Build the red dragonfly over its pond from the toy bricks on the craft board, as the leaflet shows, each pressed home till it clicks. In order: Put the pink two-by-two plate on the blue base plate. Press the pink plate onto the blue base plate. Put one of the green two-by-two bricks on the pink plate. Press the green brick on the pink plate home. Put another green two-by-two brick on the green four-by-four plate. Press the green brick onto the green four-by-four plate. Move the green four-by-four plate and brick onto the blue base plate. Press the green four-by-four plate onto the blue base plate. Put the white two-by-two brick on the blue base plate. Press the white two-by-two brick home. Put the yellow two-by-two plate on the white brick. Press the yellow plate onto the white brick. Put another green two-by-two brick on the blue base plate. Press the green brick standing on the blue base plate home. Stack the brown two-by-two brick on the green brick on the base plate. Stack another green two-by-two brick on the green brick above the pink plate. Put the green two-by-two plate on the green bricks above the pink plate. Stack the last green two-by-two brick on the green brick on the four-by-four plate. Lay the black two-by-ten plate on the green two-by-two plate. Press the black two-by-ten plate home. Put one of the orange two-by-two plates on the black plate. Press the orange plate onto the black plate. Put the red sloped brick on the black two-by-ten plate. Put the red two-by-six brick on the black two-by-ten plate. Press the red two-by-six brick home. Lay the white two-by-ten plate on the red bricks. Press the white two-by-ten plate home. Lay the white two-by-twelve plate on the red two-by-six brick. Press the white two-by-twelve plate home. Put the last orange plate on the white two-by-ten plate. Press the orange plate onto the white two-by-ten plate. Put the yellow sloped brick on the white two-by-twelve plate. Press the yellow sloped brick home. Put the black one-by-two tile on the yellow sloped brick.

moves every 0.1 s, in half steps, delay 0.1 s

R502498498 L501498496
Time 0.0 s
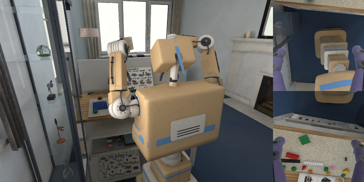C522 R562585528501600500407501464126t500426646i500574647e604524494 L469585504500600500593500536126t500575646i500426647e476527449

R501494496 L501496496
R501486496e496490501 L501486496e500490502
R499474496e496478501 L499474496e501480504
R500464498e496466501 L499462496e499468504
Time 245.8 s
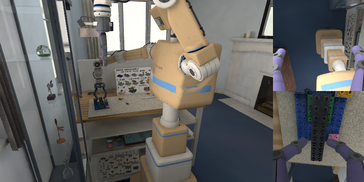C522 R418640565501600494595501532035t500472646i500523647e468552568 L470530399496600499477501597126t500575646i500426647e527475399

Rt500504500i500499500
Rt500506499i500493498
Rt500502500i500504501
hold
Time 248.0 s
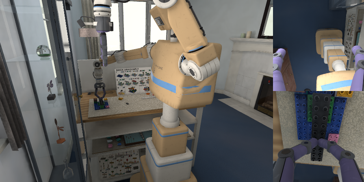C522 R418640565501600495595501532000t500490645i500507645e468552568 L470530399496600499477501597126t500575646i500426647e527475399

R519502463509504502500
R519502463507504505500
R515504472505504503500
R509508486
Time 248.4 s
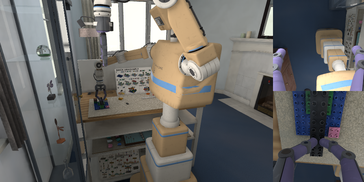C522 R421641559499600500595501530003t500490646i500509647e470553571 L470530399496600499477500597126t500575646i500426647e527475399

R505510493
R504510497
R504514499
R504516501
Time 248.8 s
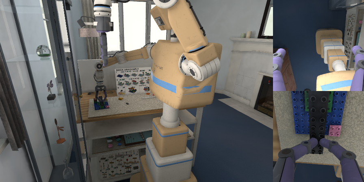C522 R422643558498600500596501529003t500490645i500510646e470554570 L470530399496600499477500597126t500575646i500426647e526475399

R504518501t500499501
Ri500501501
R506510499t500500501i500498499
R506494501t500503499i500493498
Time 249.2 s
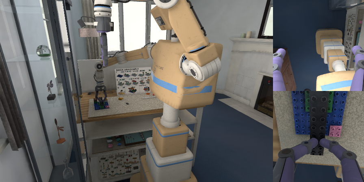C522 R421643558498600500596502529002t500491645i500510646e470554570 L470531399496600499477500597126t500575646i500426647e526475399

R506482501t500505498i500491497
R506478499t500498501i500502501
R503480505i500504502
R498486521
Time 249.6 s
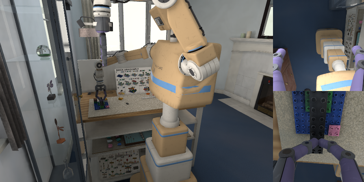C522 R422641558499600500596501529000t500491645i500507645e471553571 L470531399496600498477501597126t500575646i500426647e526475399

R490490539
R485490554
R482490563
R484494562
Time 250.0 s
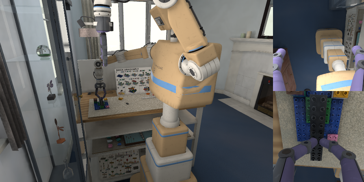C522 R419639567499600500596501529003t500490646i500509647e470552570 L470530399496600499477501597126t500575646i500426647e527475399

R490502551502500500500e473508438
R496512531e476520432
R495510515e484522444
R499508504e493518469
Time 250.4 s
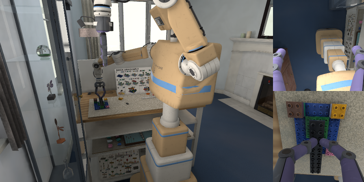C522 R416641577500600500596500529003t500490646i500510647e465553561 L470530399496600498477501597126t500575646i500426647e527475399

R504508499500500502500e499514486
R508510498
R508514498
R508518498
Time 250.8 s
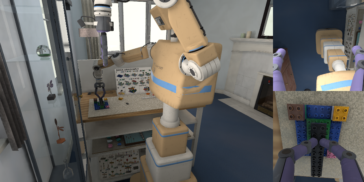C522 R415643577499600500596502529003t500490646i500510646e465555557 L470530399496600499477500597126t500575646i500426647e527475399

R508516498
hold
R508508498t500498501
R510494498
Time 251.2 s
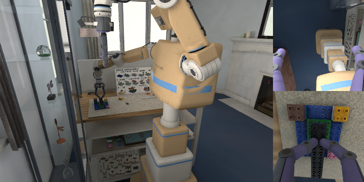C522 R415643577498600500596502529002t500491645i500510646e465556556 L470531399496600499476500597126t500575646i500426647e526475399

R510482498e504484518
R508478498e503478524
R507480496e502482518
Rt500501500e501494506
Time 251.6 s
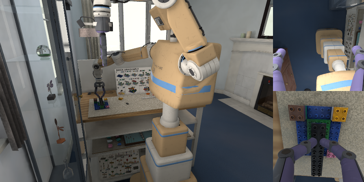C522 R415641577499600500596501529004t500489646i500510647e465553560 L470531399496600498477501597126t500575646i500426647e526475399

R509492496
hold
hold
R507486496
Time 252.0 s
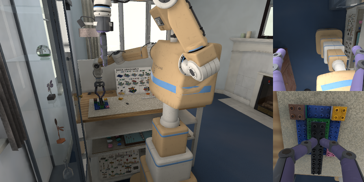C522 R415640577499600500596501529003t500490646i500510647e466552561 L470530399496600499477501597126t500575646i500426647e527475399

R507478496
hold
R507490496
hold
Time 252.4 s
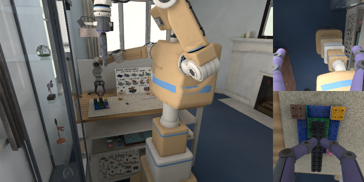C522 R415638577499600500596501529003t500490646i500510647e466550563 L470530399496600499477501597126t500575646i500426647e527475399

hold
Rt500499500
Rt500490503i500509503
Rt500470507i500530506
Rt500454504i500549503
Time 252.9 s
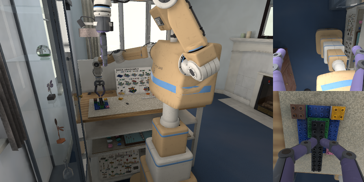C522 R415638577499600500596501529007t500487647i500512647e466550563 L470530399496600499477501597126t500575646i500426647e527475399

Rt500449497i500553497
Rt500465494i500538494
Rt500481495
Rt500493497
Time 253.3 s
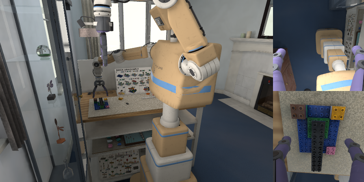C522 R415638577499600500596501529119t500432649i500567649e466550563 L470530399496600499477501597126t500575646i500426647e527475399

hold
R512498498t500505499i500495499
R531500504500502500500t500513500i500488500
R554502513500506500500t500513500
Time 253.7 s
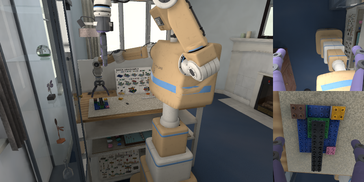C522 R415638577499600500596501529126t500426646i500572647e466550564 L470530399496600499477500597126t500575646i500426647e527475399

R574504521500508500500t500510500i500490500
R589506524500510500500t500507500i500490500
R599508526500510500500t500505500i500490500
R604508527498512500500t500505500i500490500
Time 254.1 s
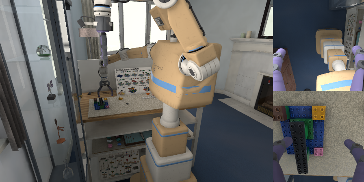C522 R429640581499600501597501524100t500441646i500558647e479549583 L470530399496600499477501597126t500575646i500426647e527475399

R606510529498512500500t500506500i500490500
R607510531498512498500t500507500i500489496
R609512531498512498500t500508500i500489492
R608510529498512498500t500508498i500487484
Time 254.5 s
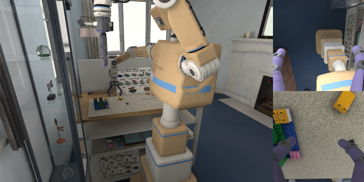C522 R450642588498600501599502516079t500449646i500545646e496546598 L470531399496600499477500597126t500575646i500426647e526475399

R606510529500512500500t500507495i500489487
R605510531500512500500t500507492i500497493
R607510531498512498500t500508490i500498498
R607510531498512500500t500511491i500501500e565470517
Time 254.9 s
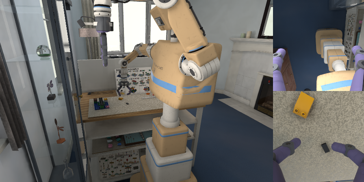C522 R471645595498600501600502507055t500459641i500531631e512540605 L470531399496600499477500597126t500575646i500426647e526475399

R604510529498510500500t500509499i500493497e562470512
R609510531500512500500t500496504i500499499e561472508
R610510530500512500500t500497500
R608512529500512500500t500501493
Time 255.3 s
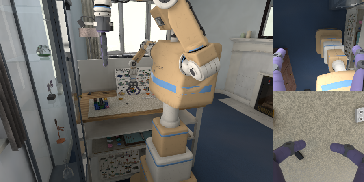C522 R493648601499600501600501499043t500468637i500528630e525534607 L470530399496600499477500597126t500575646i500426647e526475399

R604510529500512500500t500505493
R600508528498512500500t500504498i500493498
R587506527498510500500t500499500i500500501e528488498
R576506523500508500500t500501499i500496499e526498499
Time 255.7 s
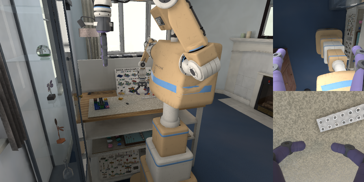C522 R514651608499600501599501490043t500469631i500529630e533529607 L470531399496600499477500597126t500575646i500426647e526475399

R561504516500506502500t500500498i500504501
R545502511500504502500
R526500507500504500500i500503501
hold
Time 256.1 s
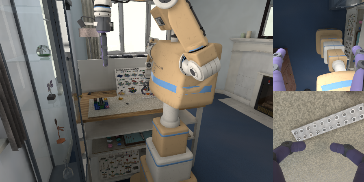C522 R527652612498600501599502485043t500469630i500529630e538528607 L470531399496600499477501597126t500575646i500426647e526475399

hold
hold
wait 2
R502498500
R500498500
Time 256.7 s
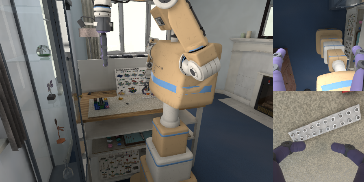C522 R528652612499600500599501484044t500469630i500530631e538528607 L470531399496600499477501597126t500575646i500426647e526475399

hold
hold
hold
B498500500
B491500500
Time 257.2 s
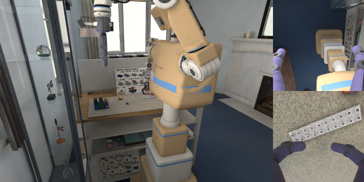C522 R528653612499600500599501484044t500469630i500530631e537528607 L470531399496600499477501597126t500575646i500426647e526475399

B481500500
B470500500
B459500500
B450500500
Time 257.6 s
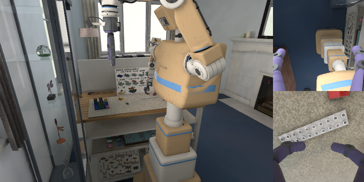C522 R537652615499600500599501484044t500469630i500530631e545528608 L479531401496600499477501597126t500575646i500426647e534475401

B443501500
B437501500
B432500500
B429500499
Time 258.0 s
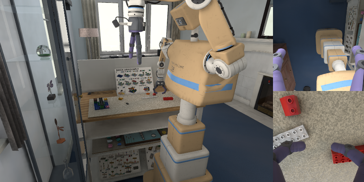C522 R561652620499600500599501484044t500469630i500530631e567528613 L502531407496600499477500597126t500575646i500426647e556475406

B431500499
R498498498 B431500500
B435500500
B440501500
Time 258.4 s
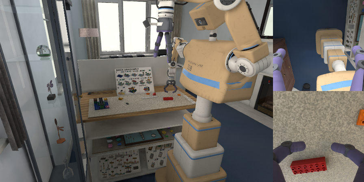C522 R589653627499600500599501484044t500469630i500530631e595529620 L531530414496600498477501597126t500575646i500426647e583475413

B447501500
B458500500
B468500500
B478500500
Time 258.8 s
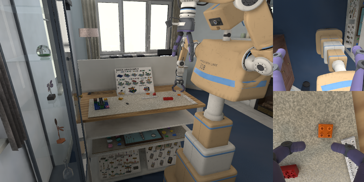C522 R609653631498600500599502484044t500469630i500530631e616529625 L551530418496600498477500597126t500575646i500426647e605475418

B489500500
hold
hold
hold
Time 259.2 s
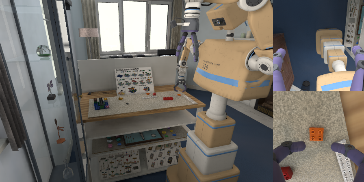C522 R613653632499600500599501484044t500469630i500530631e622529627 L555531419496600498477501597126t500575646i500426647e610476419

hold
hold
hold
hold
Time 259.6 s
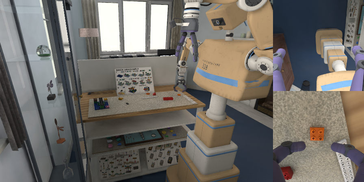C522 R612653632499600500599501484044t500469630i500530631e622529627 L554531419496600499477501597126t500575646i500426647e610475419

hold
R500512502
R501528504500498500500e466530505
R500538502e444538504
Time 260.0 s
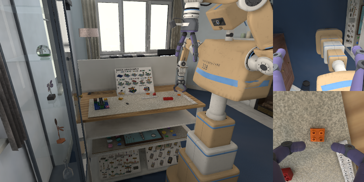C522 R612655633499600500599501484044t500469630i500530631e621529627 L554531419496600499477500597126t500575646i500426647e610475419

R500536500500498500500e431538500
R502530500e436536497
R504520499
R504508497
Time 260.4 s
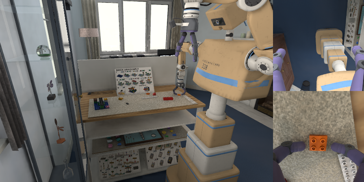C522 R612662633499600500599501485044t500469630i500530631e609537627 L554531419496600499477500597126t500575646i500426647e610475419

R504502497
R502500498
Rt500508501i500495501
Rt500514501i500489501
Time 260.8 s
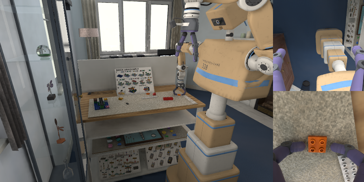C522 R612663633499600500599501485043t500469629i500529630e606539627 L554531419496600499477500597126t500575646i500426647e610475419

hold
Rt500506500
Rt500496499i500499499
Rt500498498i500495497
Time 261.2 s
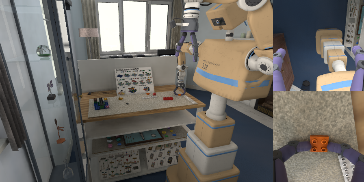C522 R612663633499600500599501485027t500479631i500523631e606539627 L554531419496600499477500597126t500575646i500426647e610475419

Rt500501498i500494497
Ri500495498
R500494498t500505499i500493498
R500490498
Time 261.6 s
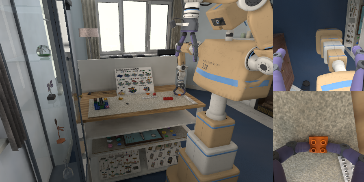C522 R612663633499600500599501485027t500477629i500521629e606539627 L554531419496600499477501597126t500575646i500426647e610475419

R502480498e508482500 Le499500504
R502470498t500505499i500493498e512472500
R504460499e518462500
R502460500e514464499
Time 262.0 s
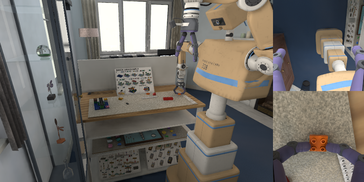C522 R612659633499600500599501485026t500478630i500521630e608536627 L554531419496600498477501597126t500575646i500426647e610475419

R504474499
R502488498
hold
hold
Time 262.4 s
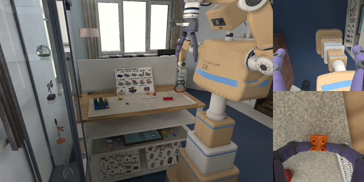C522 R612654633499600500599501485025t500479630i500521630e610530627 L554531419496600499477501597126t500575646i500426647e610475419

hold
B503500500
B509500500
B516500500
B522500500
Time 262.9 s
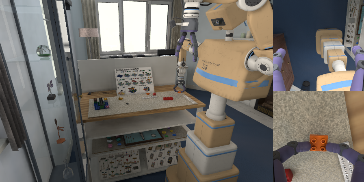C522 R611655633499600500599501485025t500479630i500521630e609530626 L553530419496600498477500597126t500575646i500426647e609476419

B528500500
B534500500
B539500500
B543500500
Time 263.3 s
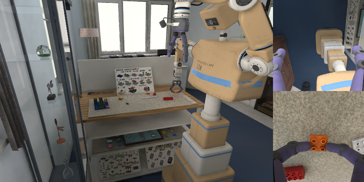C522 R600655630499600500599501485025t500479630i500521630e598530624 L542531416496600498477501597126t500575646i500426647e598476416

B547500500
B550500500
B551499500
B552499500
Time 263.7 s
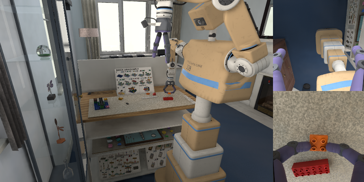C522 R581655626499600500599501485025t500479630i500521630e579530619 L523531412496600499477500597126t500575646i500426647e579476412

R504498499 B553500500
B552500500
B549500500
B546500500
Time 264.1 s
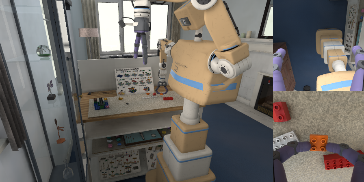C522 R560655621499600500599501485025t500479630i500521630e558530614 L502531407496600499477501597126t500575646i500426647e558475407

B542500500
B538500500
B533500500
B527500500
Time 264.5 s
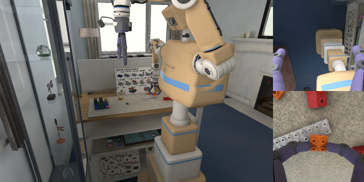C522 R543655617499600500599501485025t500479630i500521630e541530610 L485531403496600499477501597126t500575646i500426647e541475403

B521500500
B515500500
B508500500
hold
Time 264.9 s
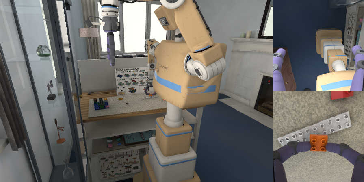C522 R533655614499600500599501485025t500479630i500521630e532530608 L475531401496600499477500597126t500575646i500426647e532475400

hold
hold
hold
R497496496
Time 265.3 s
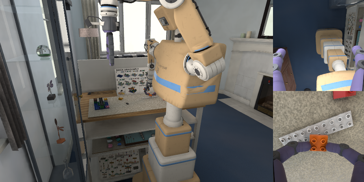C522 R533655614499600500599501485025t500479630i500521630e531530608 L475530400496600499477500597126t500575646i500426647e531475400

R479494486500498500500
R457492472500494500500
R437490460500492500500
R421488453500490500500
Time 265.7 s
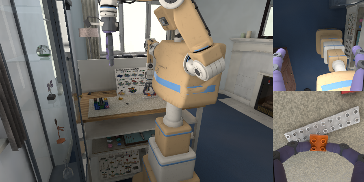C522 R528654611499600500599501487025t500479630i500521630e531529608 L475531400496600499477501597126t500575646i500426647e531475400

R410486449500490500500
R403486445500488500500t500506497i500492497
R402486443500488500500
R400486441500488500500
